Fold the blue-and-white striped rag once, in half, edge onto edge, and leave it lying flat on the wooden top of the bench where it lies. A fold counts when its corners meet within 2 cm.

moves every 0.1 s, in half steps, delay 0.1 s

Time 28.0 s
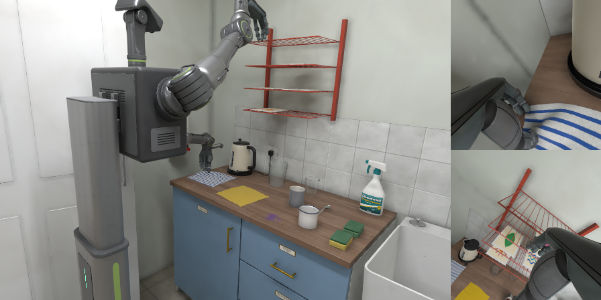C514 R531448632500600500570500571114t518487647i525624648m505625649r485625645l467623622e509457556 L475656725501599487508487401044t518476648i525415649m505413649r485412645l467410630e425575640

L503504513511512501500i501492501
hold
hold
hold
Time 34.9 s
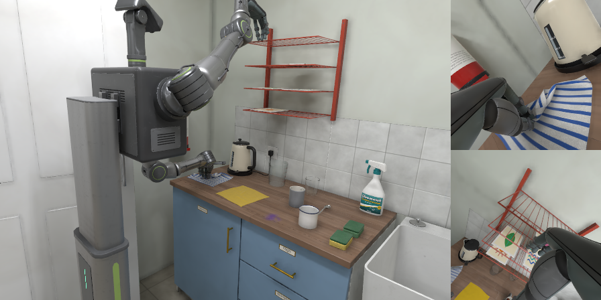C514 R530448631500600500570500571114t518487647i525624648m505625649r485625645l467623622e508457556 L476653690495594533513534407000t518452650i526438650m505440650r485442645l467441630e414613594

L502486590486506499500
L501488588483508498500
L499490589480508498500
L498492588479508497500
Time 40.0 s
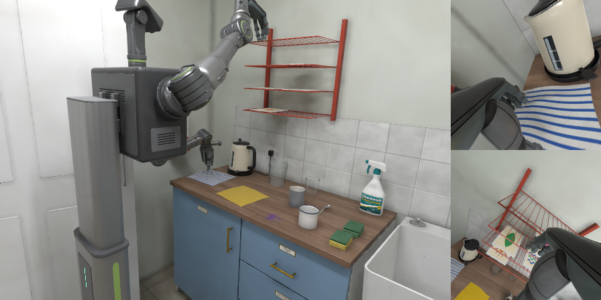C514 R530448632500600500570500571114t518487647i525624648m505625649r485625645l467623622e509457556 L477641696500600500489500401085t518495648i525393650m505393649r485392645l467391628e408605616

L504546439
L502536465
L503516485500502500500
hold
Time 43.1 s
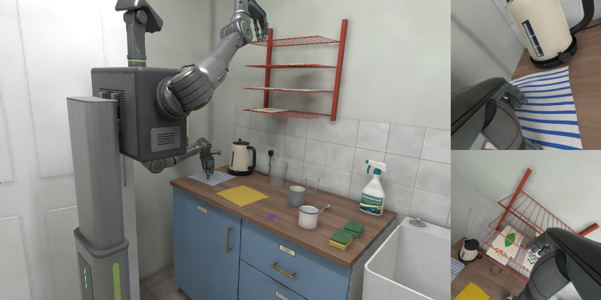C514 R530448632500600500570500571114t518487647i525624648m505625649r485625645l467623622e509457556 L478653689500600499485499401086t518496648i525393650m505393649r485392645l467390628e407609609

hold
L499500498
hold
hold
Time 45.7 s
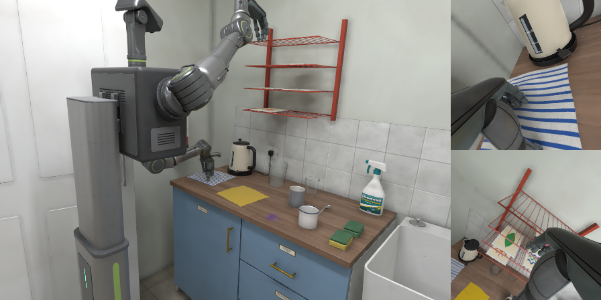C514 R530448632500600500570500571114t518487647i525624648m505625649r485625645l467623622e509457556 L478656689500600499485499401086t518496648i525393650m505393649r485392645l467390628e407610608

hold
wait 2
L500498497
L500500497
L500502497
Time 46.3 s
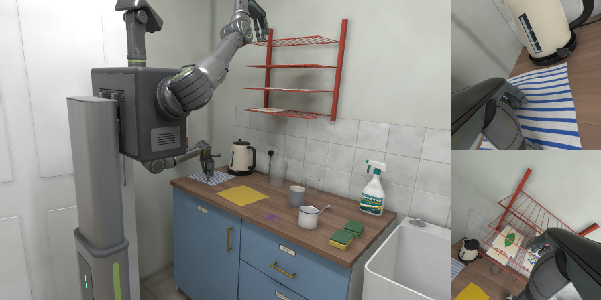C514 R530448632500600500570500571114t518487647i525624648m505625649r485625645l467623622e509457556 L478657689500600499485499401086t518496648i525393650m505393649r485392645l467390628e407610608

L500504497
hold
L500502497
Li499499499
Lm500499501
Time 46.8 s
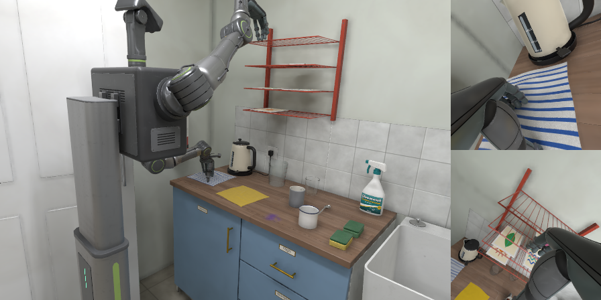C514 R530448632500600500570500571114t518487647i525624648m505625649r485625645l467623622e509457556 L478657689500600500485500401086t518496648i525393649m504393648r485392645l467390628e407610608

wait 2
L499502496m501499501
L500502482498494501500
L502502467498488501500m501498501
L504502455498482501500
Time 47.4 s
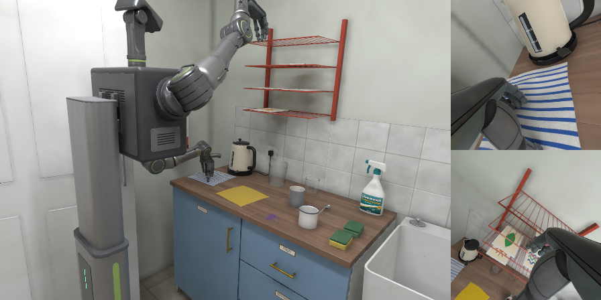C514 R530448632500600500570500571114t518487647i525624648m505625649r485625645l467623622e508457556 L479657688500600500488500401087t518496648i524392649m505390649r485392645l467390628e408610606

L503502451498478501500
L503502448497476500500m500502500
L502502449497474500500m500503500
L502502452497474500500m499504500
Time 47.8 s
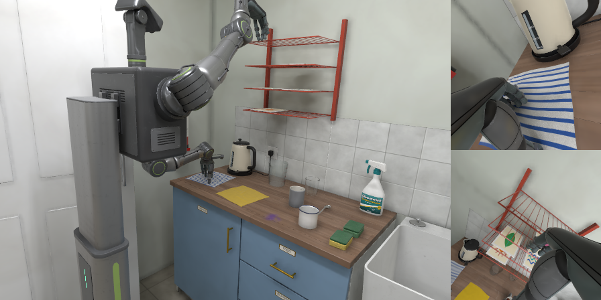C514 R531448632500600500570500571114t518487647i525624648m505625649r485625645l467623622e508457556 L479657680500600500500500400088t518496648i524392649m505390649r485392645l467390628e411612600

L500502456497472503500
L498504460497472503500m499504500
L499504464498470501500
L499502467498470501500
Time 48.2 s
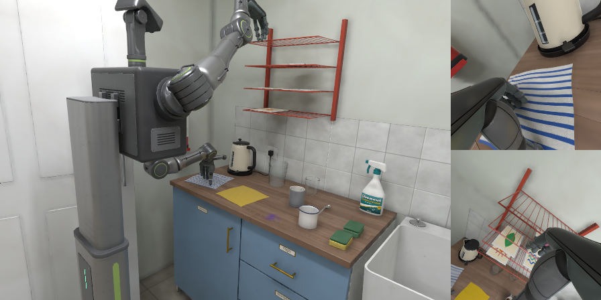C514 R530448632500600500570500571114t518487647i525624648m505625649r485625645l467623622e508457556 L479657674500600500516500401087t518496648i524392649m505392649r485392645l467390628e415613594

L497502471498470501500m500503500
L498502476497470500500
L498502478497470500500
L498502478497470500500m500502501
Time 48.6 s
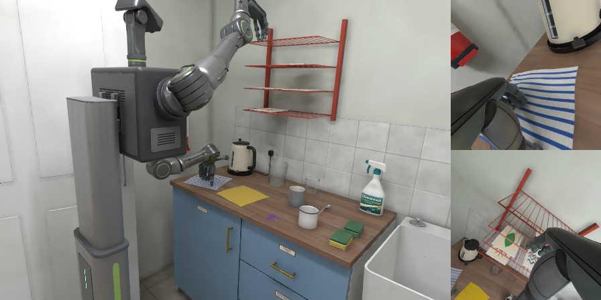C514 R531448632500600500570500571114t518487647i525624648m505625649r485625645l467623622e508457556 L479657671500600500532500405086t518496648i524392649m505393648r485392645l467390628e419612592

L498502478498472501500m500501501
L499502480498472501500
L499504480498470501500
L497502481497470500500m500501501
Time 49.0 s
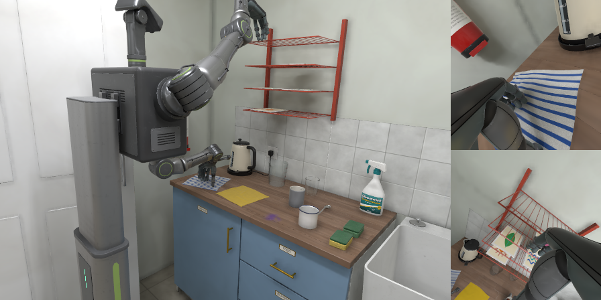C514 R530448632500600500570500571114t518487647i525624648m505625649r485625645l467623622e508457556 L479657668500600500546500411086t518496648i524392649m505393649r485392645l467390628e422611592

L497502481497470500500
L497502481497470500500m499500501
L497504481497470500500
L497504481499470498500
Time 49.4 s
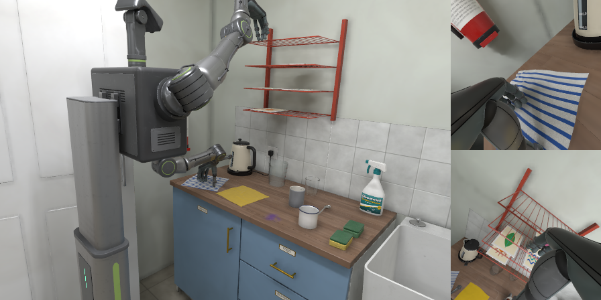C514 R531448632500600500570500571114t518487647i525624648m505625649r485625645l467623622e508457556 L479657666500600500560500420086t518496648i524392649m505393649r485392645l467390628e426609592

L497502481499470498500
L497502481499470498500
L497502484497472500500
L498502488497480500500
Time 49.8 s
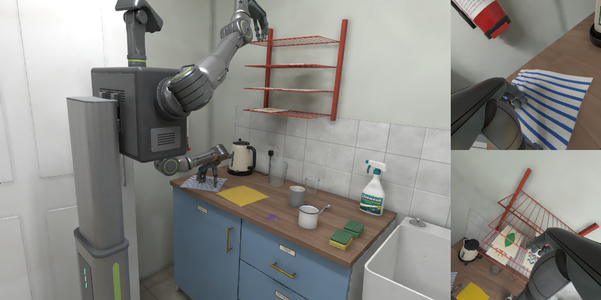C514 R531448632500600500570500571114t518487647i525624648m505625649r485625645l467623622e508457556 L479657663500600500572500431087t518496648i524392649m505392649r485392645l467390628e429607593

Lm499501500
hold
hold
Lm500501500
hold
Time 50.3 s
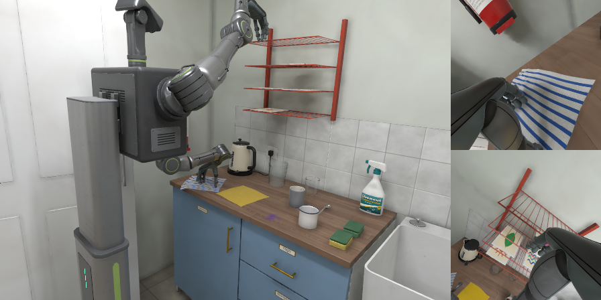C514 R530448632500600500570500571114t518487647i525624648m505625649r485625645l467623622e508457556 L479657663500600499576500434086t518496648i524392649m504393649r485392645l467390628e430606594

L497480497499502498500t500497500i501505500m500504500r500503500l500503501
L497450497500506497500t500494500i501508500m500507500r500507500l500506502
L495430497500516497500t500490500m500510500r500510500l500509501
L489428493500528497500t500490500i500506500m500505500r500505500l500506500
L481440490500540500500t500496500i500506500m500505500r500505500l500504500
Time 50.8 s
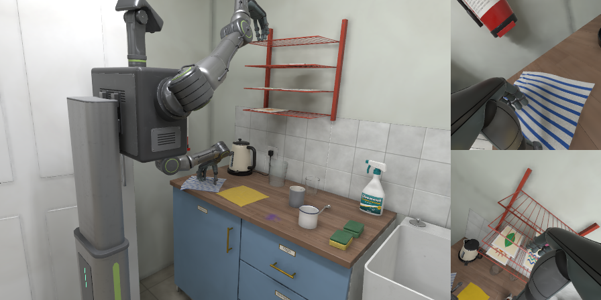C514 R531448632500600500570500571114t518487647i525624648m505625649r485625645l467623622e508457556 L479650663501600499572499431071t518489648i525399649m505401649r485400645l468398630e428608592

L471452487500546500500t500497500l500502500
L463462484500548500500t500498500i500502500
L456470482500546500500t499500500l500501500
L453476482501546502500t500499500i500501500
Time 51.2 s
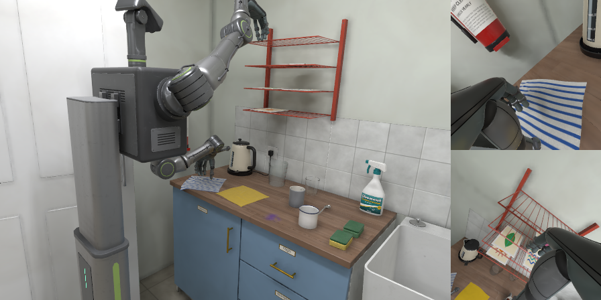C514 R531448632500600500570500571114t518487647i525624648m505625649r485625645l467623622e508457556 L474643661501600499553498415063t518485648i525404649m505404649r485403645l468401630e421613586

L451482479503546500500i500500501
L451486479507546502500
L455490477513544503500
L457492476519542505500
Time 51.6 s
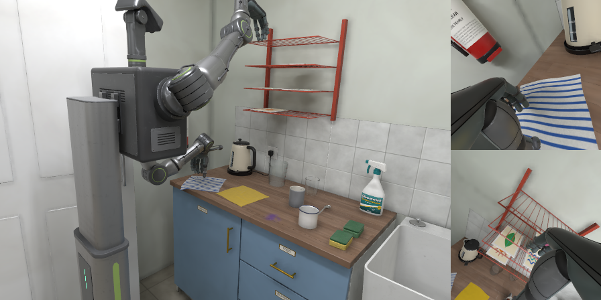C514 R530448632500600500570500571114t518487647i525624648m505625649r485625645l467623622e508457556 L467640658500600500529500404062t518484648i525404650m505404649r485404645l468401630e411618579

L460494476524540504500
L457496476524538501500i500500499
L455498477522536495500
L455500477522536492500
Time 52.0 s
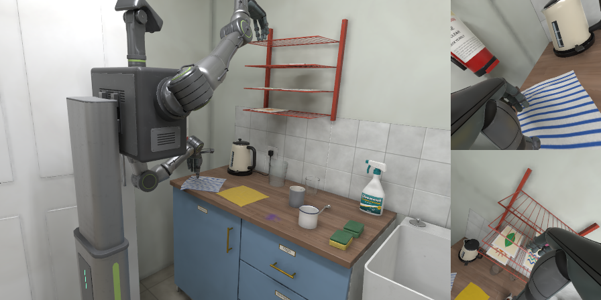C514 R531448632500600500570500571114t518487647i525624648m505625649r485625645l467623622e508457556 L460639655500599512507512401062t518484648i525405649m505404649r485404645l468401630e402622566

L455500477524536491500
L459500479526534494500
L466500481524528498500
L473500483523524499500
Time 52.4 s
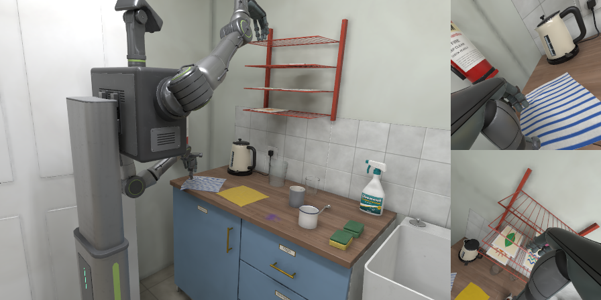C514 R530448632500600500570500571114t518487647i525624648m505625649r485625645l467623622e508457556 L453639653507597525487525404062t518484648i525404649m505404649r485404645l468401630e389625554

L477502485520520502500
L474504485521522500500
L467506483523528496500
L458508481528530493500
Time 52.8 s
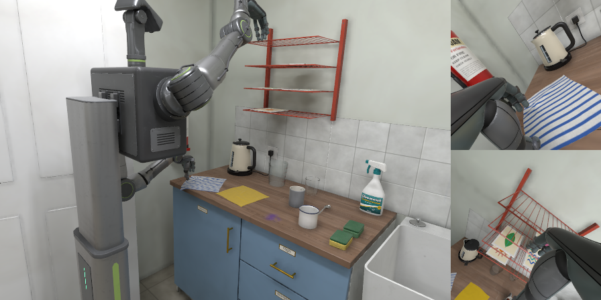C514 R531448632500600500570500571114t518487647i525624648m505625649r485625645l467623622e508457556 L449640651510593535476536410062t518484648i525404649m505404649r485404645l468401630e380625547

L448512475529530488500
L450518477533522486500
L456528479536512483500
L469534484536504483500
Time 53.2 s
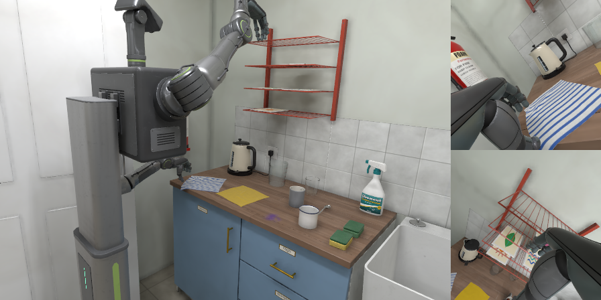C514 R530448632500600500570500571114t518487647i525624648m505625649r485625645l467623622e508457556 L442642649522585547465552422062t518484648i525404649m505404649r485404645l468401630e364623538

L484528487524502488500
hold
hold
L500500497502500499500
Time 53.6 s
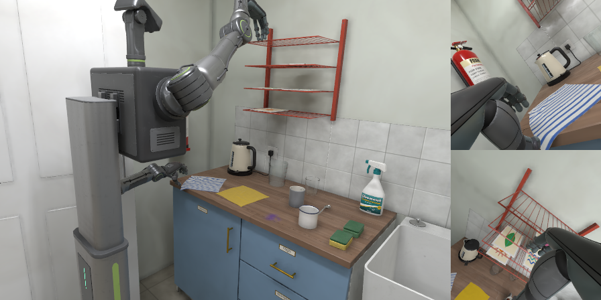C514 R531448632500600500570500571114t518487647i525624648m505625649r485625645l467623622e508457556 L440645648527577558468564430062t518484648i525404649m505404649r485404645l468401630e361621533

L499498498
hold
hold
L500500497t500501500
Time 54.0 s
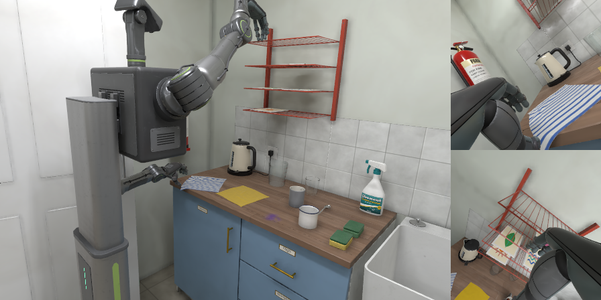C514 R530448632500600500570500571114t518487647i525624648m505625649r485625645l467623622e508457556 L439646648528577558468564430062t518484648i525404649m505404649r485404645l468401630e361621533

L498516501503500500500t500502500i500498500m500498500r500498500l500498500
L495534504506502501500
L495556504
L497566503
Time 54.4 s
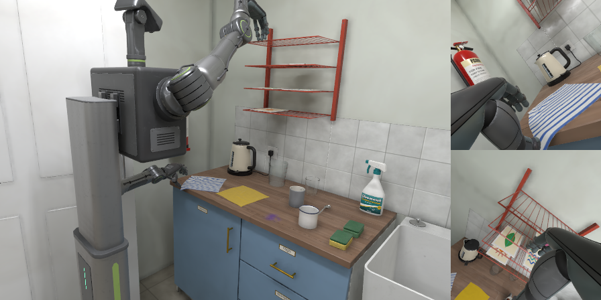C514 R531448632500600500570500571114t518487647i525624648m505625649r485625645l467623622e508457556 L439649649528576559468565432065t518486648i525403649m505403649r485402645l468399630e360621534

L501568502
L505562506
L510546515
L513532525
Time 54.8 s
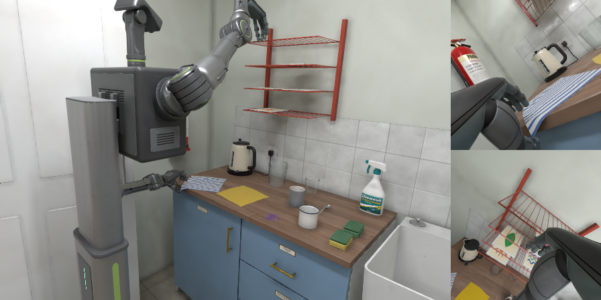C514 R530448632500600500570500571114t518487647i525624648m505625649r485625645l467623622e508457556 L439660650528575560467566432066t518486648i525402649m505402649r485402645l468399630e360622537

L516514531
L515502534
L512488529496498501500
L509480521491498505500
